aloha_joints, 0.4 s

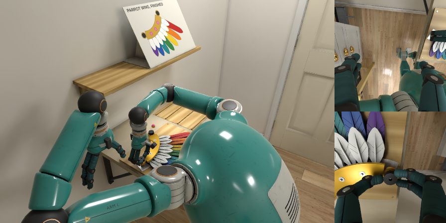R joints 121 32 -67 112 -86 97 -167, 366 58 48, 0 2 -100, -7 100 2, 21, tips 0 -21 130, 12 16 131, -12 19 131. L joints 111 102 -27 130 -44 115 -19, 299 289 235, 0 0 -100, 0 -100 0, 126, tips 0 75 145, 12 -74 147, -12 -74 147. Torso joints 311. Base. Camera -172 605 774, 50 -69 -53, -82 -58 -2
[1.946, 1.785, -0.470, 2.264, -0.763, 2.008, -0.326, 1.00, 0.000, 0.075, 0.145, 0.012, -0.074, 0.147, -0.012, -0.074, 0.147, 2.104, 0.557, -1.161, 1.963, -1.500, 1.688, -2.916, 0.17, 0.000, -0.021, 0.130, 0.012, 0.016, 0.131, -0.012, 0.019, 0.131, 0.311, 0.000, 0.000, 0.000]

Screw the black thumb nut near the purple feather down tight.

[1.947, 1.784, -0.470, 2.264, -0.763, 2.008, -0.325, 1.00, 0.000, 0.075, 0.145, 0.012, -0.074, 0.147, -0.012, -0.074, 0.147, 2.107, 0.560, -1.165, 1.968, -1.500, 1.686, -2.712, 0.03, 0.000, -0.016, 0.127, 0.012, 0.011, 0.129, -0.012, 0.013, 0.129, 0.311, 0.000, 0.000, 0.000]
